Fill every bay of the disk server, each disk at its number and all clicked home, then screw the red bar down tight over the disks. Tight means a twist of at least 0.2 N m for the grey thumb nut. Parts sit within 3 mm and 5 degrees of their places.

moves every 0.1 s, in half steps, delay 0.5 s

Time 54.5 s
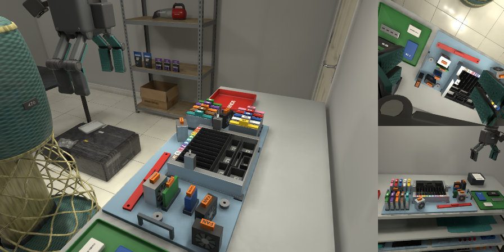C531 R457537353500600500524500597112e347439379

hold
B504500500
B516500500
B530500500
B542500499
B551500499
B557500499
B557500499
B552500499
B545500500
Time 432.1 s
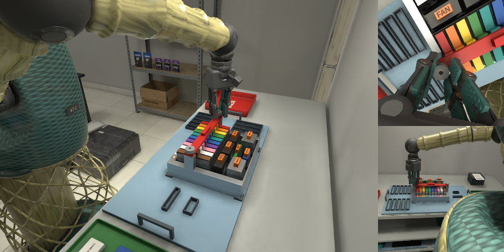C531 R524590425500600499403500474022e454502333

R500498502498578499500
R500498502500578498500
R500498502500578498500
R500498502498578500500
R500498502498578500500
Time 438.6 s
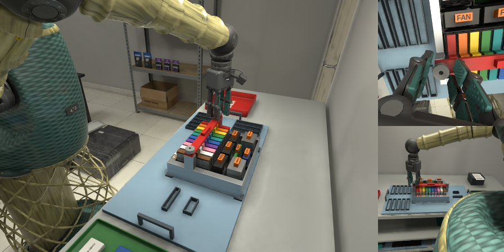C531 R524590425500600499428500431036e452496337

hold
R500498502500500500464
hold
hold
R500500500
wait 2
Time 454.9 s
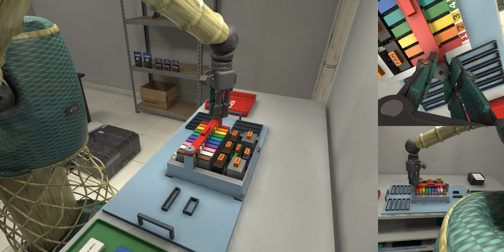C531 R524590426499600500475500597021e445478354

R500498500498578500500
R500498500498562500500
R500498500498532499500
hold
R500498500500500500500
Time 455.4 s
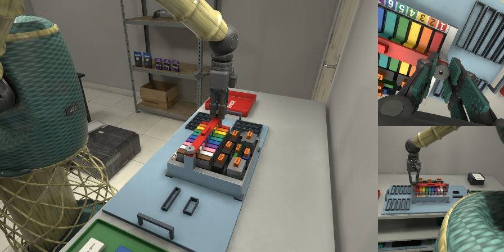C531 R524590425499600500548500588021e440468369

hold
R500500500500500500515
R500500500500500500514
hold
hold
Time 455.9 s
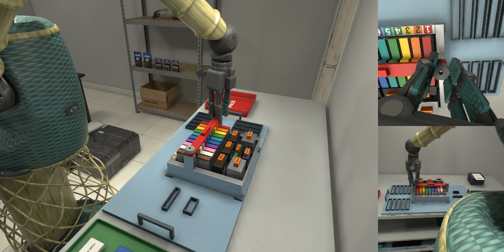C531 R524590425499600500571501571021e438465376

hold
hold
hold
hold
hold
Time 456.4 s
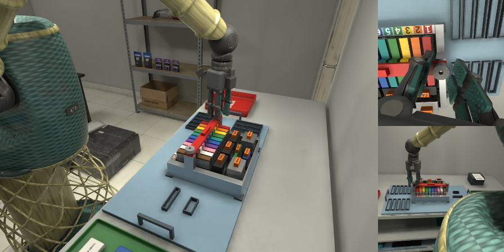C531 R524590425499600500571501571036e438465376

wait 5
R500500500500488500500
R500500500500464500500
R500500500500446500500
R498500500500440500500
R498500500500440500500
R499498502500440500500
R500500500500440502500
R500500500500440502500
R500500502500440500500
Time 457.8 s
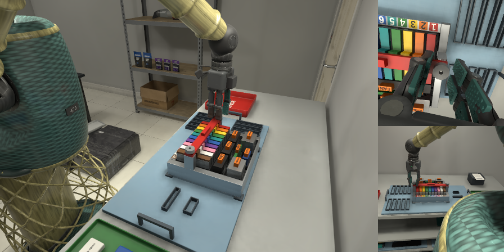C531 R524590425500600500552500586035e439467371

R500500500500440500500
R500500500500440500500
R500500500500440500500
R500500500500440500500
R500500502500440500500
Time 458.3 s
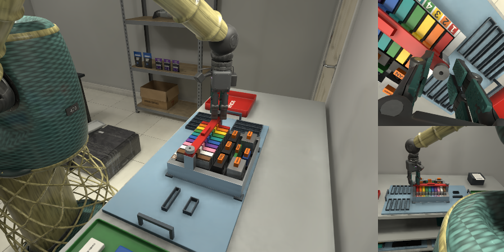C531 R524590425499600500496500600035e443472361

R500502500500440500500
R500500500500440500500
R498500500500440502500
R498500500500440502500
R500500502500440500500
